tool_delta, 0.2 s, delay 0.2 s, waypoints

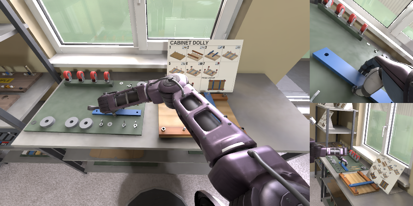R -208 533 407, -11 99 1, 4 0 100, 35, tips 12 13 105, 18 61 106, 3 60 106, -10 61 102, -23 57 92. Base. Head -15 49. Camera 556, 0 75 66, 100 0 0

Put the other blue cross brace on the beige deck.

R500500501501500500481t502528492i499485496m500492497r500496499l500499500 B500499500 E501500
